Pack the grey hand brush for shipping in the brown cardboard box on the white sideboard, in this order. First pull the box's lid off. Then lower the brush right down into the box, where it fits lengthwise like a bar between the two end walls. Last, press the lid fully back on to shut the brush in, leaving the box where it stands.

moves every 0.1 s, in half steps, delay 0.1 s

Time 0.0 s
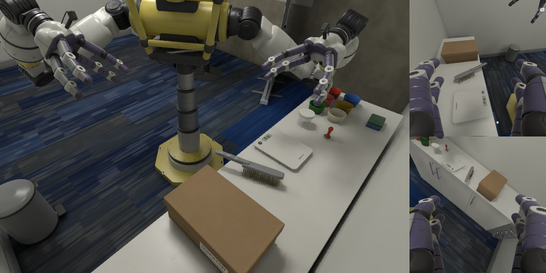C542 R413596429574558466483467407202t529383735i529616735m471616735r471384735e294633516 L582606442428544447442502581202t529617735i529383734m471383734r471617734e663661557

hold
R500494500 L500496500e493504489
R500484500e490474505 L500484500e482508472
R500468500e484452509 L500468500e476500461
R499454502e486440508 L500456500e477484458
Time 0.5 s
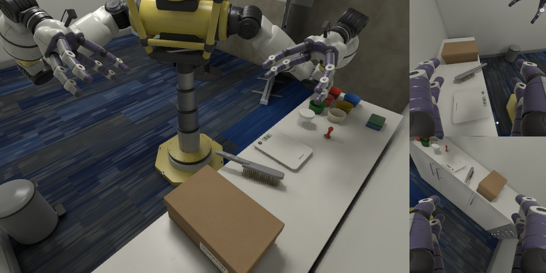C542 R414594428574558466483467407202t529383735i529616735m471616735r471384735e294631517 L582603442427544447442502581202t529617735i529383734m471383734r471617734e661662554

R499446502e490436503 L500446500e483470458
R498450499e492442504 L498448499e487466465
R498454499e492446504 L498454499e490464475
R500456500e494450504 L498458499e490466479
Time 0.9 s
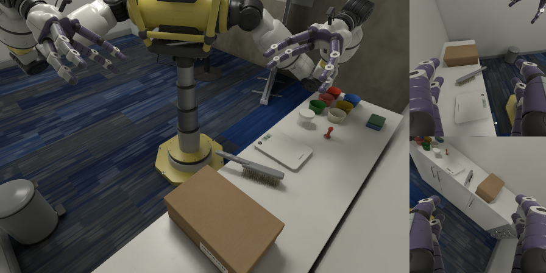C542 R413582429574558466483467407202t529383735i529616735m471616735r471384735e291615518 L581591442428544447442502581202t529617735i529383734m471383734r471617734e656656545

R500460500e494454504 L501460498e490468481
R500460500e496456505 L500458500e487468483
R499458502e496454505 L500458500e488468481
R500458500e494452504 L500460500e486470480
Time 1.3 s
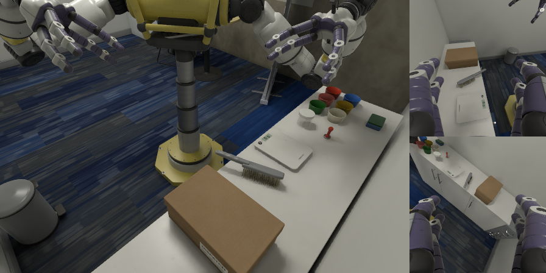C542 R413574429574558466483467407202t529383735i529616735m471616735r471384735e290607518 L581583442428544447442502581202t529617735i529383734m471383734r471617734e654651542

R500470500e493460508 L500472500e482478485
R500486500e495476509 L500486500e481492489
Le488500491
hold
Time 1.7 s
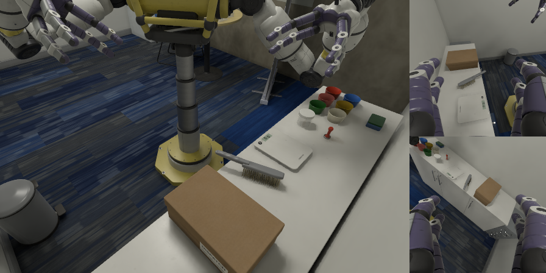C542 R413569429574558466483467407202t529383735i529616735m471616735r471384735e289598519 L582578442428544447442502581202t529617735i529383734m471383734r471617734e650646539

hold
hold
hold
Rt500496498i500504498m500504498r500496498
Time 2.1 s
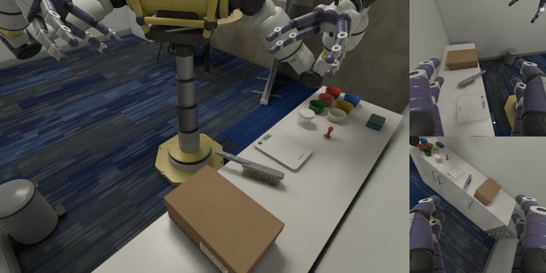C542 R413569429574558466483467407202t529383735i529616735m471616735r471384735e289599520 L582578442428544447442502582202t529617735i529383734m471383734r471617734e650647538

Rt500487492i500514493m500514493r500486493
R500500500t500477484i500524486m500524486r500476486
Rt500474481i500526483m500526483r500474483
Rt500481484i500519486m500519486r500481486
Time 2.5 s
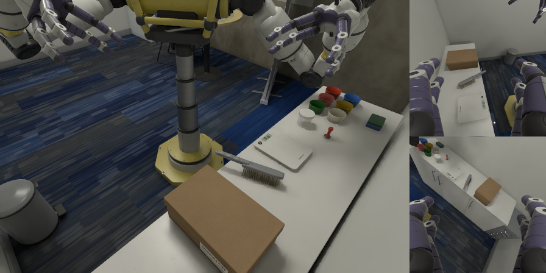C542 R413569429574558466483467407202t529365723i529634725m471634725r471366725e289599520 L582578442428544447442502581202t529617735i529383734m471383734r471617734e650647538

Rt500490492
Rt500499497
hold
hold
L498500495503498497500
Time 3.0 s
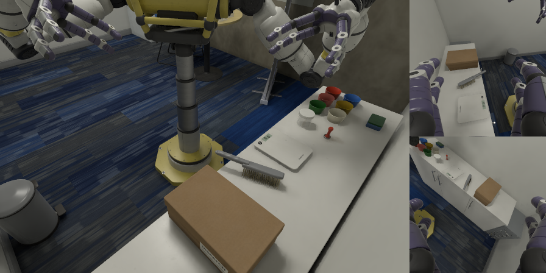C542 R413569429574558466483467407202t529353711i529647715m471647715r471353715e289599520 L582578442428544447442502581202t529617735i529383734m471383734r471617734e650647538

L495504490506494494500
L490508481510490489500
L486510476514488486500
L484512469519484482500
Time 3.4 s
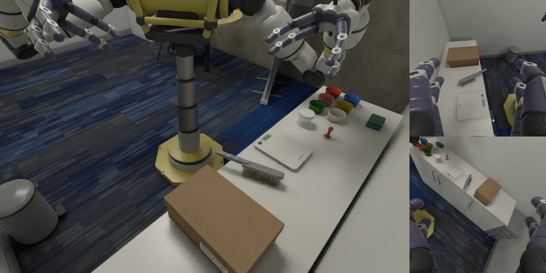C542 R413569429574558466483467407202t529353711i529647715m471647715r471353715e289599520 L581579440432550447439501579202t529617735i529383734m471383734r471617734e654642537

L481516463523480478500
L480516461521480478500
L478516460520480480500e552380462
R503500492 L476518459518478481500e543378463
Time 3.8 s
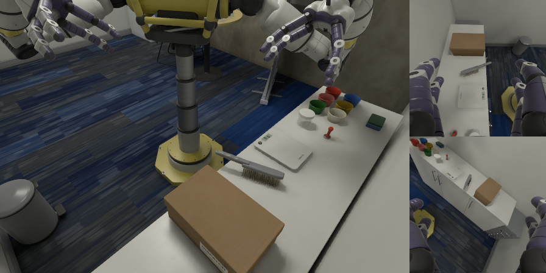C542 R413569429574558466483467407202t529353711i529647715m471647715r471353715e289599520 L577583432447567448429498571202t529617735i529383734m471383734r471617734e668619532

R509498482502502501500 L472520460514476484500e539374469
R513496475502504501500t500501502i500501500m500501500r500499500 L469518463510476489500e527384472
R515498471502504501500i500501500m500501500r500499500 L473518469506480494500e515416476
R515496469502504501500t500501501i500499500m500499500 L477512475501484498500e509436488
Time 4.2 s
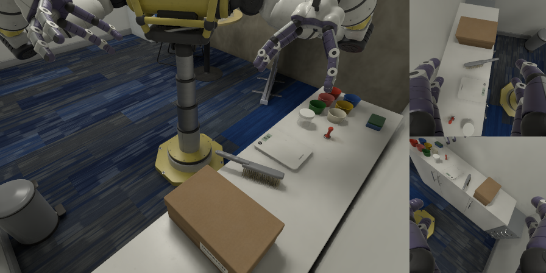C542 R415569425573559466482468407202t529354712i529648715m471648715r471352715e292597515 L572589423467581451416500555202t529617735i529383734m471383734r471617734e678584523

R515496469502506501500i500499500m500499500r500501500 L476512478500484500500e511426498
R516496468502506501500 L476512478500484500500
R517496464502506501500 L476512478499486502500
R519496460502506501500 L476512478497486503500e495392507
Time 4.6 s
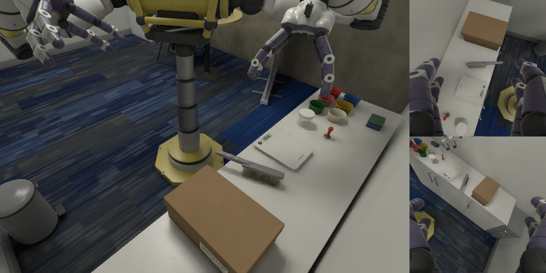C542 R419568418572560465480471407202t529354712i529646716m471646716r471354715e297594509 L568592418476583449410501543202t529617735i529383734m471383735r471617734e680554525

R523496460502506501500 L475512480497486503500e489408496
R521496459500508500500 L473512480497486503500e483428483
R523498455502508501500t500501500i500498501m500498501r500502501 L470514478499486504500e478428477
R527500450502508501500t500504502i500494504m500494504r500506504 L468516476499484504500
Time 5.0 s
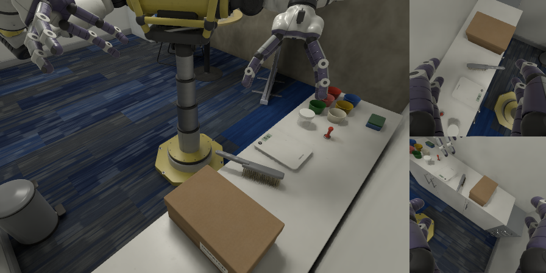C542 R423567410571561465477473407202t529354712i529646716m471646716r471354716e301592504 L563595414483583446405501532202t529617735i529383734m471383735r471617734e676533523

R531500445501510503500t500501500i500498501m500498501r500502501 L465518474497480503500
R533502444503512503500t500503502i500495503m500495503r500505503 L458524474497478503500
R536504441504512501500t500499499i500499500m500499500r500501500 L449528477495478502500
R537508439504512501500t500504502i500491504m500491504r500509504 L443532481496480501500
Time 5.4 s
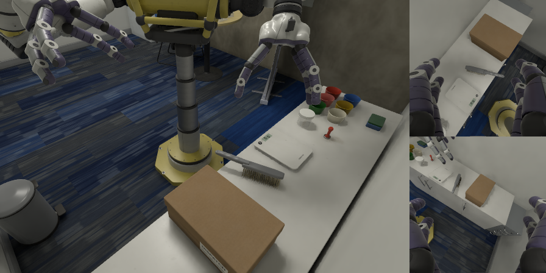C542 R430568397567564463472477407202t529357714i529641718m471641718r471358718e312586495 L555600407493582443401501514202t529617735i529383734m471383735r471617734e659504509

R540512436504514501500t500498499i500502498m500502498r500498498 L433538484496480501500
R547516434504516501500t500501503i500502498m500502498r500498498 L423544489493480502500
R555522431505516504500i500503498m500503498r500497498 L414550496493482502500
R560530430505518504500t500499500 L411554504492486499500
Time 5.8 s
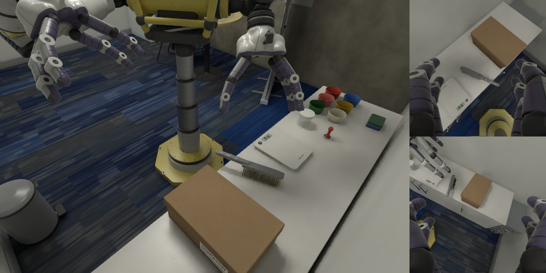C542 R438570385564567463465482408202t529357714i529640718m471640718r471360718e320583488 L543607404503580440400502498202t529617735i529383734m471383735r471617735e640490494

R563534432505518504500t500501500i500494504m500494504r500506504 L410554508492488499500
R556534446503516503500t500502501i500498501m500498501r500502501 L419548507492490499500
R542530462501514503500t500507504i500492504m500492504r500508504e540506483 L438538505494494500500e413514436
R536526473500514500500t500510506i500487506m500487506r500513506 L449532505496496501500e452546438
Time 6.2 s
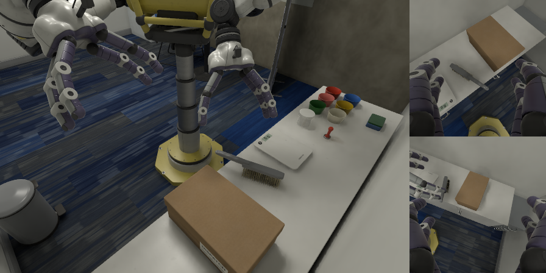C542 R451579370558572462456488411202t529359716i529637720m471637720r471362720e338578479 L524619404513576436401504484202t529617735i529383735m471383735r471617734e604485469

R535528474499512502500t500498500i500502500m500502500r500498500 L454530503496496501500e480580431
R532530476501510503500t500498499i500501500m500501500r500499500 L456530499496494501500e491598426
R530530481502508501500t500496499i500508497m500508497r500492497 L460530498496494501500e491604431
R526524486500508500500t500501502 L465526498494496500500e490604439
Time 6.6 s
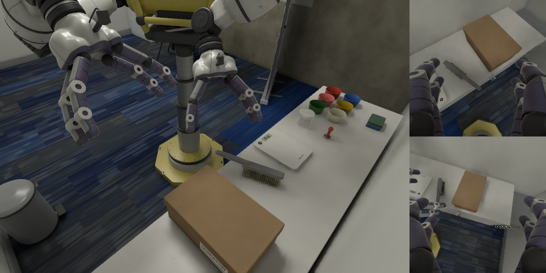C542 R457584365554574460451489414202t529361718i529634722m471634722r471365722e343578477 L515624405517574435402504479202t529617735i529383735m471383735r471617734e600498458

R526524488500508500500 L465524498494496500500e491614443
R526526486502506501500i500501499m500501499r500499499 L474522497496496501500e492598457
R522524487502506501500 L487514495e497560478
R512510496 Le501522492
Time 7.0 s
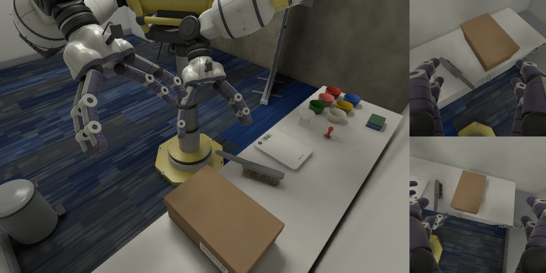C542 R463590362552575459447491416202t529362720i529638721m471638721r471362721e349579476 L508629405521572434403505474202t529617735i529383735m471383735r471617735e597519446

hold
L500500500498500499500
R499502497 L500502500500500500500
hold
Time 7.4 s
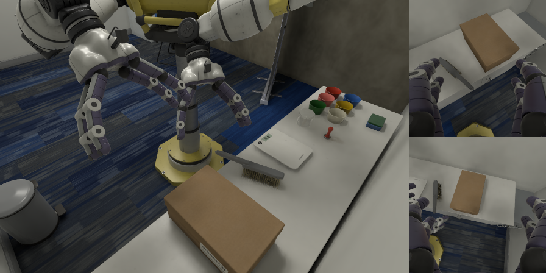C542 R464591361551575458445491417202t529362720i529638720m471638720r471362720e350579475 L508629404521571433403504474202t529617735i529383735m471383735r471617735e597521445

L506498500500502500500
L520496499500506500500e521474518
L539494499502510501500e547460534
L561488501501516503500e596476552
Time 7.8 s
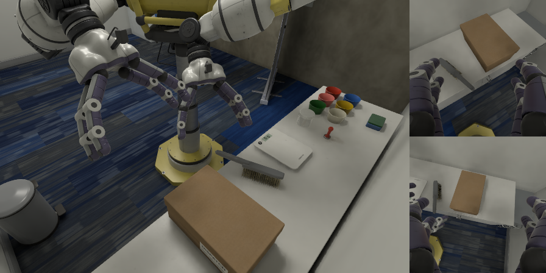C542 R464591361551575458445491417202t529362720i529638720m471638720r471362720e350579475 L509629404520571433403505476202t529617735i529383735m471383735r471617735e599519447

L578484503503520503500e628488568
L585486501504520501500e640496579
L581484500504520501500e634506587
L574486501504518501500e631524590
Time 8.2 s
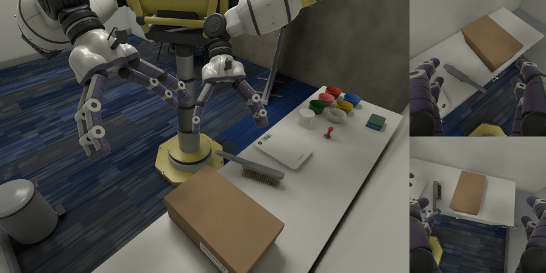C542 R464591361551575458445491417202t529362720i529638720m471638720r471362720e350579475 L526626405508573432400504492202t529617735i529383735m471383735r471617735e630516465

L575486500503518503500
L575488500502516501500
L572486501502516501500
L567486503502514501500
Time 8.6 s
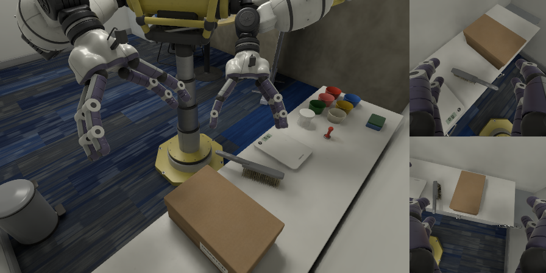C542 R464591361551575458445491417202t529362720i529638720m471638720r471362720e350580475 L541623405498574433400503507202t529617735i529383735m471383735r471617735e656526487

L567488503501514503500
L567488503501514503500
L566488507501514503500
L562490512500514500500
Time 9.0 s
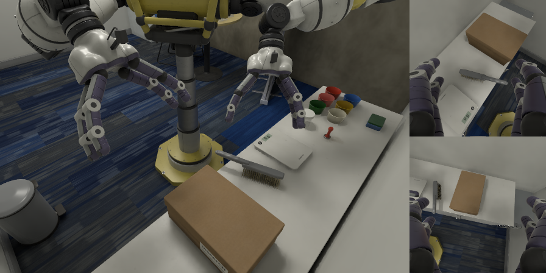C542 R464591361551575458445491417202t529362720i529638720m471638720r471362720e350580475 L555620406488575435402501520202t529617735i529383735m471383735r471617735e673544510

L563490514500514500500
L565490515502514501500
L567490516502514501500e521614589
L563490514502512501500e514592579
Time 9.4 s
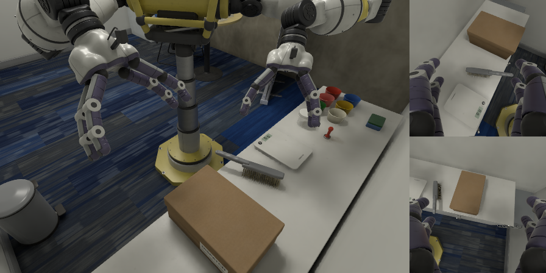C542 R464591361551575458445491417202t529362720i529638720m471638720r471362720e350579475 L566618409480576438405501531202t529617735i529383735m471383735r471617735e680564526

L549494511500508500500
R498502499 L532496505500504500500
L515498501
hold
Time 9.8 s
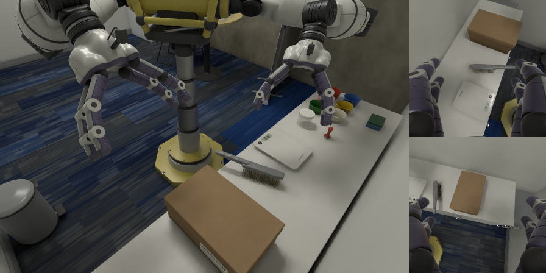C542 R464591361551575458445491417202t529362720i529638720m471638720r471362720e350579475 L576617412474576440408500540202t529617735i529383735m471383735r471617735e682581540

hold
hold
R502500501 Le498508495
Le496518494
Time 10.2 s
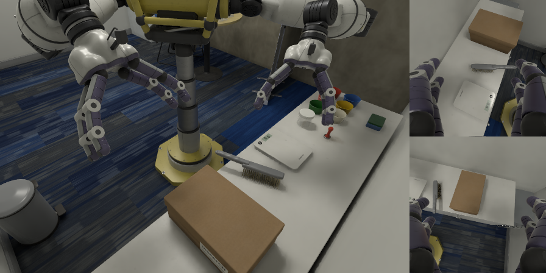C542 R464591361551575458445491417202t529362720i529638720m471638720r471362720e350579475 L576616412475576440408500539202t529617735i529383735m471383735r471617735e682582540

R500500500 Le494524494
Le494526494
Le492530493
Le492530493
